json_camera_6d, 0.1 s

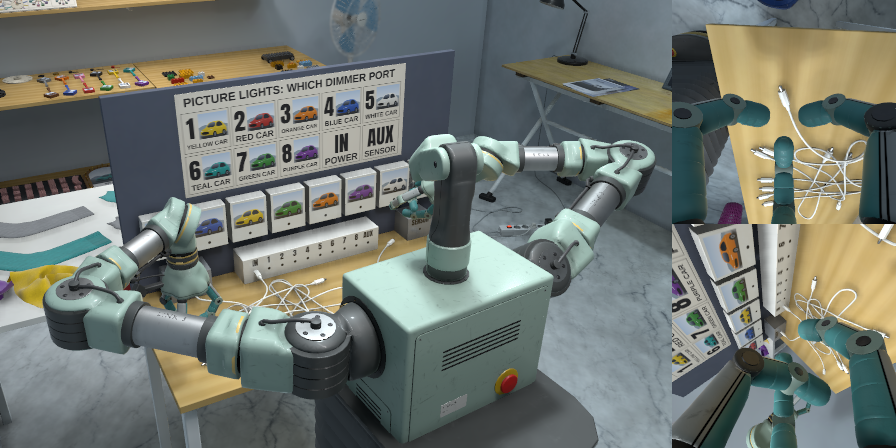R 148 -45 1525, -67 37 64, 0 86 -51, 33, tips 0 28 103, 20 11 146, -20 11 146. L -293 206 1353, 0 88 47, -87 -24 44, 28, tips 0 22 132, 19 -11 132, -19 -11 133. Base. Camera 924, 0 -88 -47
{"right": {"position": [0.148, -0.045, 1.525], "rotation": [0.739, 0.341, 0.581, 0.000, 0.863, -0.506], "gripper": 0.033, "thumb": [0.000, 0.028, 0.103], "index": [0.020, 0.011, 0.146], "middle": [-0.020, 0.011, 0.146]}, "left": {"position": [-0.293, 0.206, 1.353], "rotation": [-0.501, 0.403, -0.766, -0.865, -0.237, 0.442], "gripper": 0.028, "thumb": [0.000, 0.022, 0.132], "index": [0.019, -0.011, 0.132], "middle": [-0.019, -0.011, 0.133]}, "base": [0.000, 0.000, 0.000]}

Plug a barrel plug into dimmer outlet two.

{"right": {"position": [0.147, -0.045, 1.522], "rotation": [0.739, 0.339, 0.581, 0.000, 0.864, -0.504], "gripper": 0.033, "thumb": [0.000, 0.028, 0.103], "index": [0.020, 0.011, 0.147], "middle": [-0.020, 0.011, 0.146]}, "left": {"position": [-0.294, 0.206, 1.351], "rotation": [-0.503, 0.403, -0.765, -0.864, -0.238, 0.443], "gripper": 0.028, "thumb": [0.000, 0.022, 0.132], "index": [0.019, -0.011, 0.132], "middle": [-0.019, -0.011, 0.133]}, "base": [0.004, -0.004, 0.000]}
